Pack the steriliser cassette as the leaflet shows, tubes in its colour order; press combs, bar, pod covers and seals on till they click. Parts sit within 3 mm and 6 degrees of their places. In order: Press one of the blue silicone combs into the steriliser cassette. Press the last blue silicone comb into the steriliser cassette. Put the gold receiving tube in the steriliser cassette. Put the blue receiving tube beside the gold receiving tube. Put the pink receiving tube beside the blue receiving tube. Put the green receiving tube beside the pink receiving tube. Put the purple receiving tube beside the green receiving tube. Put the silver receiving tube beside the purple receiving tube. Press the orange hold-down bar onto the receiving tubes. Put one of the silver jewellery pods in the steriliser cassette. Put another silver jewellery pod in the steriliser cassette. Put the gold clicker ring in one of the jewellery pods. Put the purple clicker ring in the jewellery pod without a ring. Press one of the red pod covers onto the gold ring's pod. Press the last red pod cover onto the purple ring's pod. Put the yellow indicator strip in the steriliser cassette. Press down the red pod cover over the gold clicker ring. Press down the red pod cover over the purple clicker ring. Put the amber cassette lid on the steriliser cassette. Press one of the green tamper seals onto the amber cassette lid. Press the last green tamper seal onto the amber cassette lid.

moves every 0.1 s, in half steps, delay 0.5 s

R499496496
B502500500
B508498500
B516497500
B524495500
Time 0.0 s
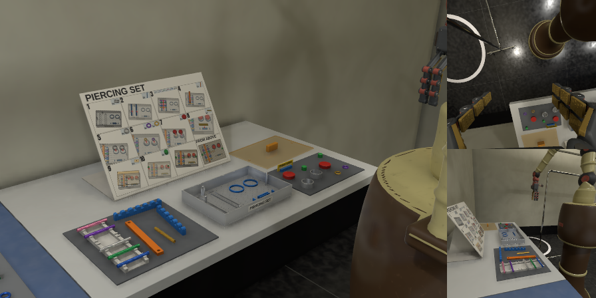C523 R640581533500600499417500445132e616440461

R497500503 B531494500
B535493500
B537493500
B538493500
B537493500
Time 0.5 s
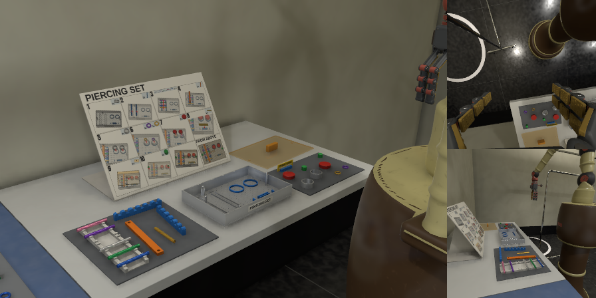C523 R637581540500600500417500445132e613440467

B534494500
B529495500
B522496500
B514497500
hold
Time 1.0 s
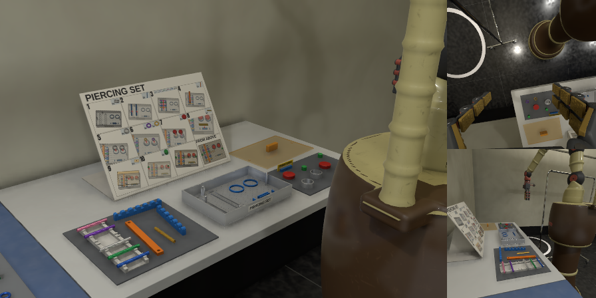C523 R629582559500600499417500445132e606440485

hold
hold
hold
hold
R498500501
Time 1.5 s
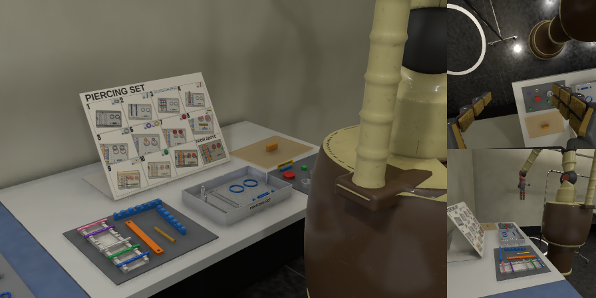C523 R626582567500600499417500445132e602440494

R499504498e501510504
R500516494e501524502
R500532494e501538504
R501546496e502546508
R499548498e501548510
